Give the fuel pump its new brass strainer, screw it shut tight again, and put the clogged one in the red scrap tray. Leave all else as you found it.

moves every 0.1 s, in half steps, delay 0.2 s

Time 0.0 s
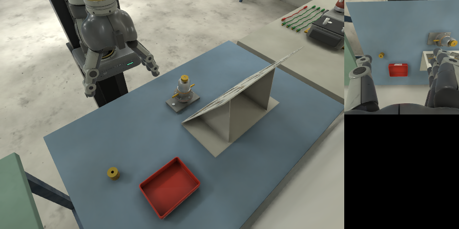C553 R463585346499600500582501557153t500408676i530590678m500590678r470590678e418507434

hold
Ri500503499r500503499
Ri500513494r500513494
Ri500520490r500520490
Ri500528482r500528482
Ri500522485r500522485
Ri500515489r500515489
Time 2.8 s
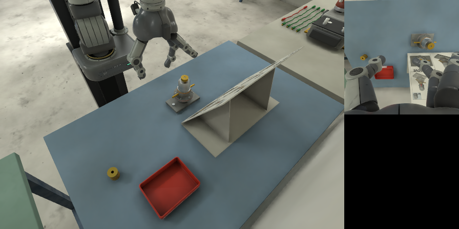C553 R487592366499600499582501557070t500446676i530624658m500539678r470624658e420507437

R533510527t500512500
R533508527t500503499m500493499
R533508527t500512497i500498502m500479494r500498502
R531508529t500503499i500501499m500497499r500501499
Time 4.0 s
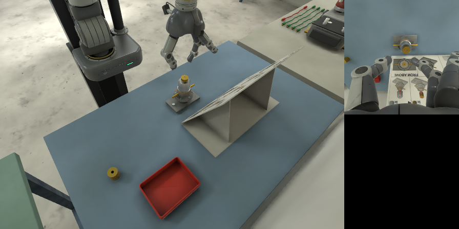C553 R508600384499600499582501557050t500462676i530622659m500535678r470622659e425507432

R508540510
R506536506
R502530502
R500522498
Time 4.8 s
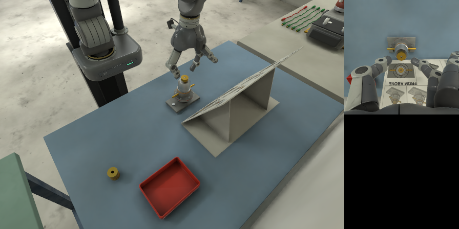C553 R510613387499600500582501557050t500462676i530623659m500535678r470623659e429508428

R500502500t500504500m500496500
R500506500
R500512500t500504500m500495500
R500516500t500504500m500496500
R500518500t500502500
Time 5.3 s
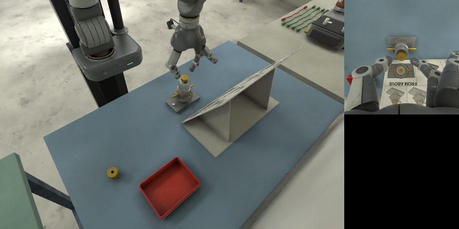C553 R510613387499600500582501557046t500464676i530622660m500533678r470622660e429508428

R500520498t500511497i500500499m500483495r500500499
R500520500t500502499i500503497m500496499r500503497
R500516500t500511497i500501499m500484495r500501499
R500512500t500498502i500505496m500508503r500505496
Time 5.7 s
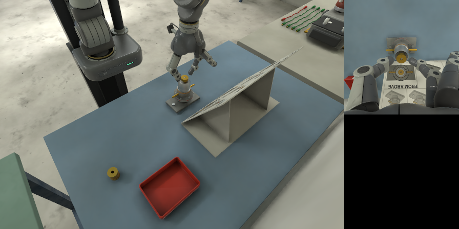C553 R510617387499600500582501557036t500468675i530621660m500527677r470621660e430509426

R500510498m500509503
Rt500496502m500511504
Ri500504496m500505501r500504496
Rm500501500
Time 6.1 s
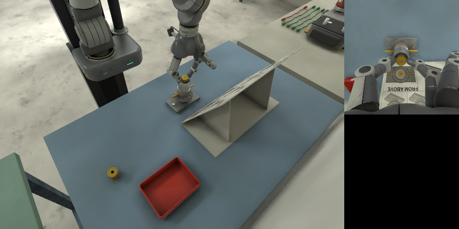C553 R511620387499600500582501557028t500472675i530620661m500523676r470620661e431509425

Rm500498499
R500500500t500504500m500495500r500503497
Rt500505500m500495500
Rt500505500m500495500
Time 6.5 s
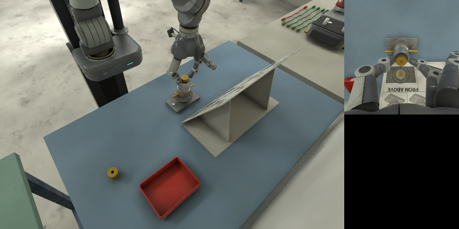C553 R511620387499600500582501557038t500469676i530621660m500530678r470621660e431509425

Rt500505500m500494500
Rt500499500m500495500
Rt500499500m500494500
Rm500494500
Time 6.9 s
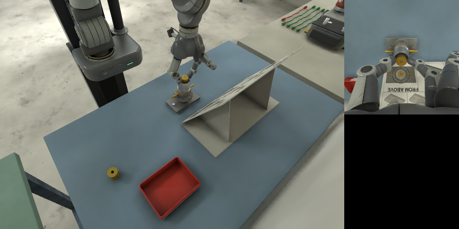C553 R511620387499600500582501557028t500473676i530621660m500525678r470621660e431509425

Rt500504499i500503497m500495498r500503497
Rt500509497i500501499m500491496r500501499
Rt500512496i500497503m500485494r500496503
Rt500512496i500494505r500493505
Rt500511497i500492506r500493506
Ri500492506r500496503
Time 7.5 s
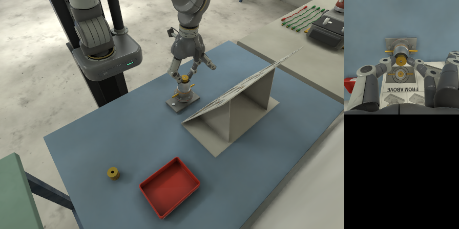C553 R511620387500600500582500557027t500473676i530619662m500523678r470619662e431509425

R500500500i500494504r500498501
Ri500495503
Rr500497502
Ri500495503r500495503
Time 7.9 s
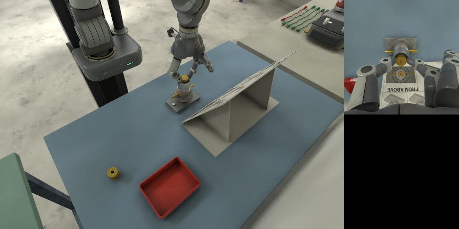C553 R511620387500600500582500557026t500474676i530612668m500523678r470610669e431509425

Ri500494503r500495503
hold
R500500500500492500500i500495503r500497501
R500500500500480500500i500495502r500497501
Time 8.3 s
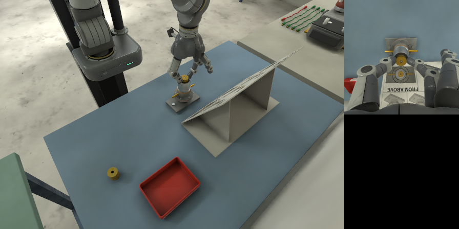C553 R511620387500600500582500557026t500474676i530604672m500523678r470604672e431509425

R500500500500472500500i500495502r500497502
R500500500498470502500i500497501r500495502
R500500500498470502500i500497501
R502500498500470500500m500484494r500498501
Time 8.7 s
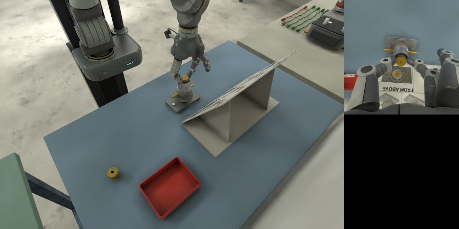C553 R511620387500600500573500569026t500474676i530597675m500523678r470601674e430509425

R500500500500468500500r500497501
R498498500500468500500
R500498500500470500500
R500500500498470502500
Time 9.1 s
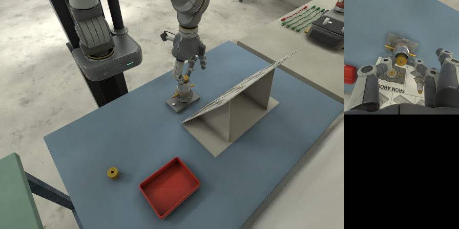C553 R511620387500600500555500584024t500475676i530595676m500522678r470597676e430509425

R500500500498470502500
R500500500500470500500
R500500500500512500500
hold
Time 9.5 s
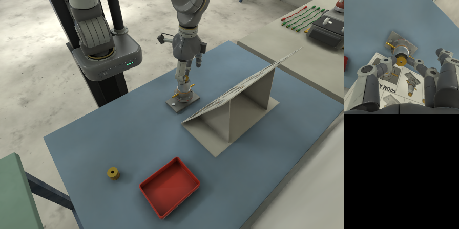C553 R510620387500600500534500594025t500475676i530595676m500523678r470595676e430509425

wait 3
R500500500t500505499m500492498
Rt500501500m500500501
Rt500498500m500502500
Rt500497500m500503500
Rt500496500m500504500
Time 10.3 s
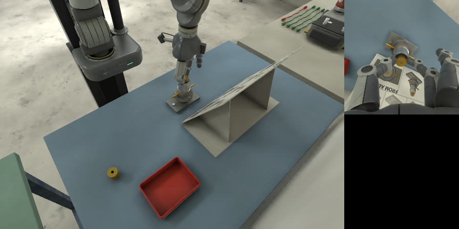C553 R510620387500600500542500591025t500474676i530595676m500523679r470595676e430509425

Rt500496500m500504500
Ri500505497r500506497
Ri500515492r500516491
Ri500517491r500517491
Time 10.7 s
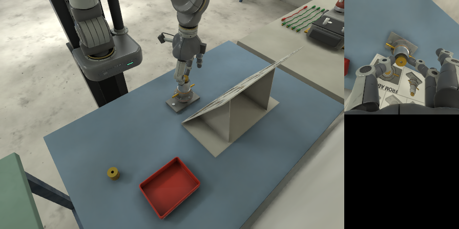C553 R510620387500600500542501591033t500471676i530595676m500527678r470595676e430509425

Ri500521487r500516490
Ri500516489r500514490
Ri500511491r500513490
Ri500506495
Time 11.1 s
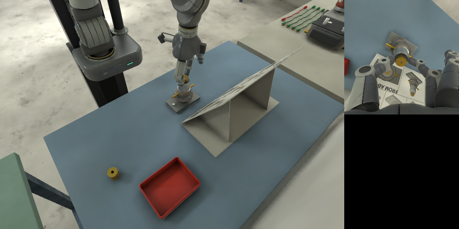C553 R510620387500600500542501591035t500469676i530615665m500528678r470613666e430509425

Ri500503497
Rr500502498
R500500500500514500500
R502500500500538500500i500503497
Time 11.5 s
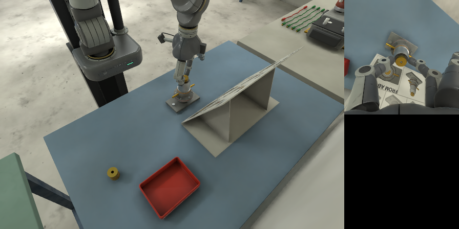C553 R510620387500600500542501591035t500469676i530624658m500528678r470624658e430509425

R502500500500554500500i500503497
R502500498500560500500
R500500498500560500500
R500500498500560500500
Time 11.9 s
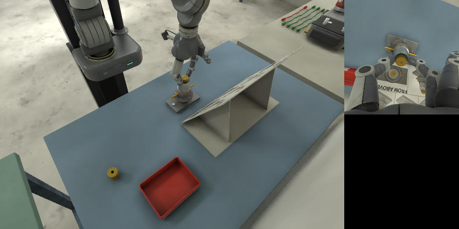C553 R510620387499600500563501578035t500469676i530621660m500528678r470624657e430509425

R500498500500560500500i500503497
R500498500500560500500
R500500500500560500500
R500500500500546498500i500503497
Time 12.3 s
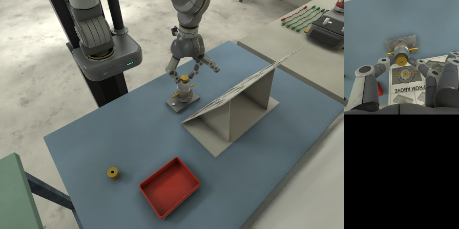C553 R511620387499600500594501535035t500469676i530619662m500528678r470624657e431509425

R500500500500520498500i500503497
R500500500500504500500i500506494
hold
hold
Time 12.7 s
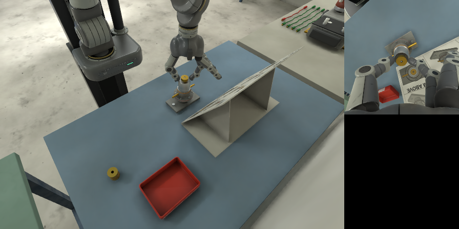C553 R511620387500600500600500509035t500469676i530617663m500528678r470624657e431509426

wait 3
Rt500506500m500494500
hold
hold
Rt500506500m500494500
